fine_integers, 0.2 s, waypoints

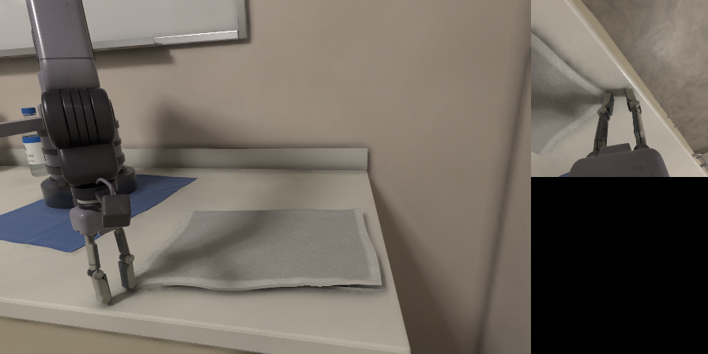R 324 -351 22, 0 0 -100, -40 -92 0, 20. Camera 593 -648 252, -22 93 -29, 97 22 -5
32403,-35083,2158,30754,-6370,47,2017

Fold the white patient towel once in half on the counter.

32449,-34867,5358,30751,-6340,144,2711
